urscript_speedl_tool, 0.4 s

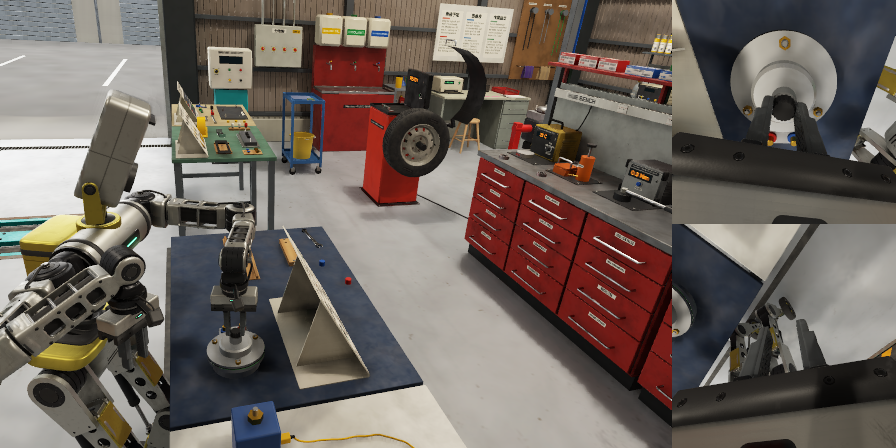R -358 655 758, 0 100 0, -39 0 -92, 29. L -212 776 1020, 0 100 0, -100 0 -7, 25. Base. Camera 886, 3 41 91, 100 -6 0

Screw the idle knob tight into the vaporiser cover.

speedl(in_tool([0.000, 0.000, 0.000, 0.00, 0.00, 0.00]), a=5) # right
rq_move(187) # right
speedl(in_tool([-0.001, -0.001, 0.000, 0.00, 0.00, 1.53]), a=5) # left
rq_move(255) # left
set_base([0.000, 0.000, 0.000])
